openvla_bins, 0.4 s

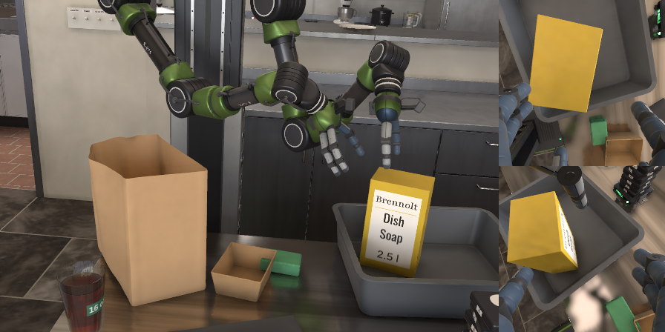R 240 -17 1250, 50 86 3, -51 32 -80, 116, tips 0 -67 145, 12 66 146, -12 67 147. L 337 -25 1261, 10 96 24, -34 26 -90, 116, tips 0 67 145, 12 -66 147, -12 -66 147. Camera 722, 5 -93 -36

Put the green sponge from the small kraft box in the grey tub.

66 173 114 140 139 175 234 128 128 128 128 128 128 128 128 128 70 161 135 130 109 130 235 128 128 128 128 128 128 128 128 128
